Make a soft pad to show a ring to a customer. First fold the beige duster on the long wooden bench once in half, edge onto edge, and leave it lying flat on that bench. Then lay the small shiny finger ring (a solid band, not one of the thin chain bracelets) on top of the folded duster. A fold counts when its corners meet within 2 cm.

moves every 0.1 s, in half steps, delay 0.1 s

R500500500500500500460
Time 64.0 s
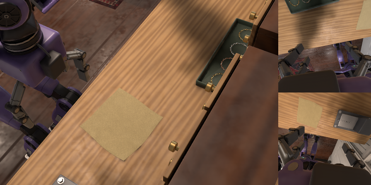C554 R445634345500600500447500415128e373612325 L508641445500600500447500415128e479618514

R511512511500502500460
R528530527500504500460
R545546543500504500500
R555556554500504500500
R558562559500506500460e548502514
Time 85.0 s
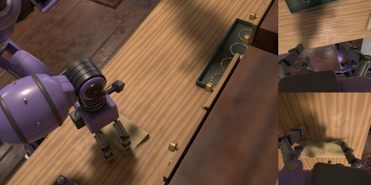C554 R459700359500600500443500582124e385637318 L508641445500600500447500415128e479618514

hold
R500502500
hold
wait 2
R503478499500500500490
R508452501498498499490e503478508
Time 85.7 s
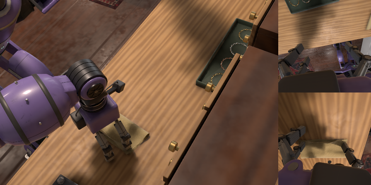C554 R459700359499600500442500582124e386637318 L508641445500600500447500415128e479618514

R521436507493494495460e513470514
R534438512489490491460e524466521
R556454517482486486460
R571474521479484483460
R579488523478482480460
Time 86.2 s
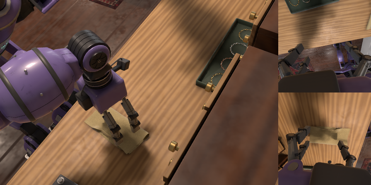C554 R469685362509599490436513576092e391630323 L508641445500600500447500415128e479618514

R581492523478482480460
R580492525479482478476
R580494525480482476500
R580494525480480476500
R581494523480480474500e536498528
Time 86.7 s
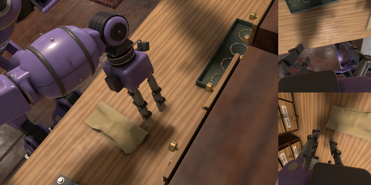C554 R492683369530592474430540559038e406629331 L508641445500600500447500415128e479618514

R580494525483482473500e530498526
R580494525485482474500e529504523
R580496525485480474500
R579500525485480474500
R572512524488486477500
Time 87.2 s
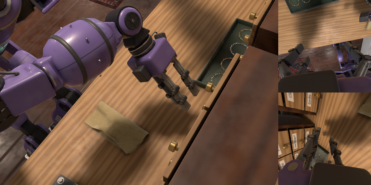C554 R514682376555577468433564538038e415629339 L508641445500600500447500415128e479618514

R563522520494490484500
R550524515497494492500
R535524510
R517516505
hold
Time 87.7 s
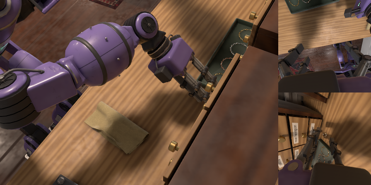C554 R528687381564570468437571530038e424635346 L508641445500600500447500415128e479618514

R500500500501500498500
hold
R501502498500500500461
R500506489
R502512479501500498500
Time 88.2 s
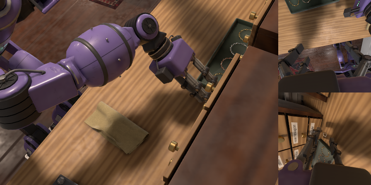C554 R528687380564570468437572530038e424636346 L508641445500600500447500415128e479618514

R511518479
R519522480
R525524482
R526524485
R523522486e509508508
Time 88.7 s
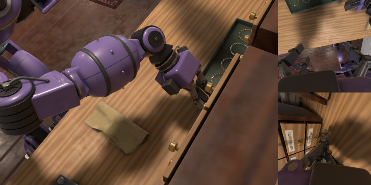C554 R533693375565569469438572531000e425639344 L508641445500600500447500415128e479618514

R523518488e508506508
R519514491
R513512495
R509506495
R503506499
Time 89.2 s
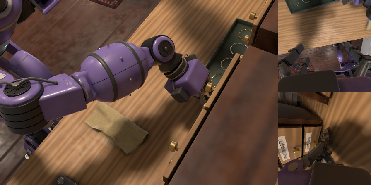C554 R538697372565569469438572531000e427642347 L508641445500600500447500415128e479619514

R493506501501498503500
R482504507503498508500
R471504512503496512500
R464504513505494515500
R459504509506494516500
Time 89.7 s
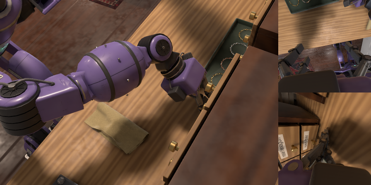C554 R534697374562573472433568531000e426642345 L508641445500600500447500415128e479619514

R455504505506494516500
R452504501507494518500
R452504499507494520500
R457500499506494518500
R461500499505496515500
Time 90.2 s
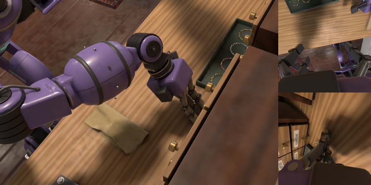C554 R521698374551583480422555531000e421639340 L508641445500600500447500415128e479619514

R468500499503496512500
R475500498504498510500
R487500499
R496500500
hold
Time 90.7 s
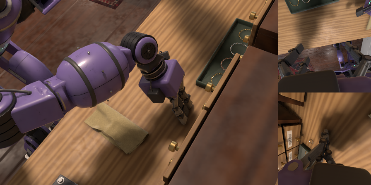C554 R515698374545588484417547530000e417638337 L508641445500600500447500415128e479619514

hold
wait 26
R510490498499496497500
R523480497498492495500
R545480495497486492500
R566486493498482490500e519504517
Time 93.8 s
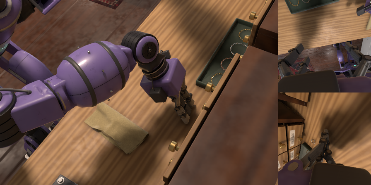C554 R517695374547587484417549528000e418638337 L508641445500600500447500415128e479619514

R576498491497480488500
R573504492497480486500
R552514496498486490500
R531516498
R513518499
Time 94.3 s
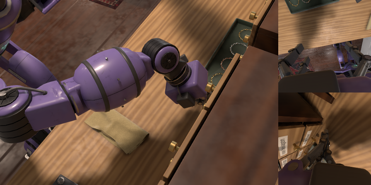C554 R535695372556582491419557513000e423642342 L508641445500600500447500415128e479619514

R503516499
R490510502502500505500
R479504504502500510500
R469504506503500514500
R462504508503500519500
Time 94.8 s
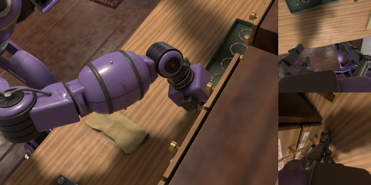C554 R534698372554584492417555513000e424644342 L508641445500600500447500415128e479619514

R458504506503500523500
R456504505505500524500
R456504507503500523500
R458506506502500520500
R465504505503502519500
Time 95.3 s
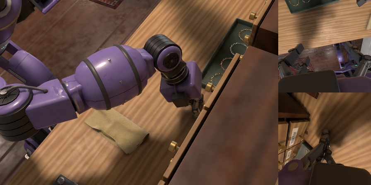C554 R524698374538592494409538514000e424641343 L508641445500600500447500415128e479619514

R472504505502500516500
R483504504
R493506501500500504500
hold
hold
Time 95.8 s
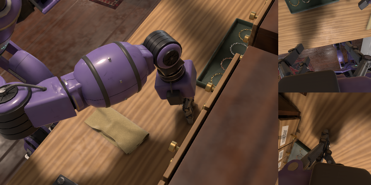C554 R518698375529596495405529515000e424641343 L508641445500600500447500415128e479619514

R498492499501500503538
R497478501502500505500
R499470513503504514500
R499472528504508528500
R498484540504510532500
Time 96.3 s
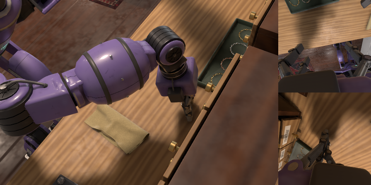C554 R517694376523597497404523517000e426639346 L508641445500600500447500415128e479619514

R497498544505510530500
R498506532504508521500
R497510516502504510500
R498510506
hold
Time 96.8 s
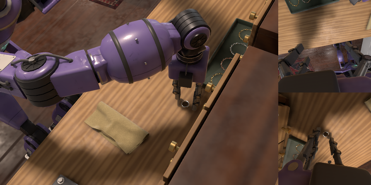C554 R517693385501600500403501524038e436640361 L508641445500600500447500415128e479619514

R502500501500500500500
hold
hold
R498508499
R498514499
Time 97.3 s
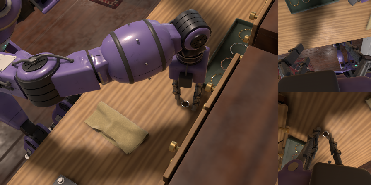C554 R517694385500600500403500524038e436640362 L508641445500600500447500415128e479619514

R498516499
R500510500
R500506500
hold
hold
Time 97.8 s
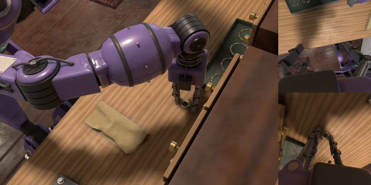C554 R516696385501600500403501524038e436641361 L508641445500600500447500415128e479619514

R498504499500500500482
R496504498
hold
hold
hold
hold
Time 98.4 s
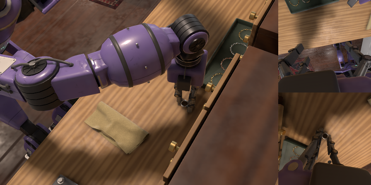C554 R516696385500600500403500524021e435641360 L508641445500600500447500415128e479619514

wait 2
R496474498
R487446495
R461436484500500500500
R436448473e451462440
R421470467e438468426
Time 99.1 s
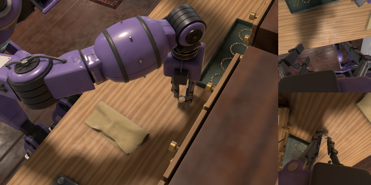C554 R512687383500600500403500524021e432637357 L508641446500600500447500415128e479619514

R413490463
R409502464
R410500462
R408502461
R409508464
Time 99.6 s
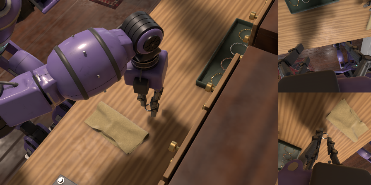C554 R489684373501600499403501524021e413632336 L508641445500600500447500415128e479618514

R418520468
R431532473e440508462
R450538479
R467536486
R482530492
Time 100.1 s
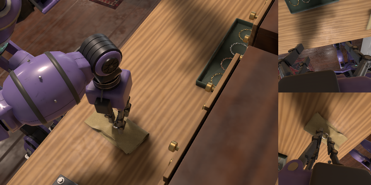C554 R468690365501600500403501524021e395634323 L508641445500600500447500415128e479619514

R494524498
R500516500
R500510500
hold
hold
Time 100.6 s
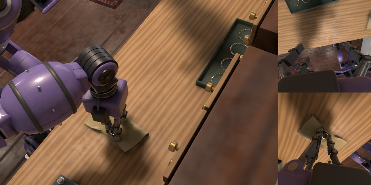C554 R466695364500600500403500524021e393636321 L508641445500600500447500415128e479619514

hold
hold
hold
R500500500500500500511
hold
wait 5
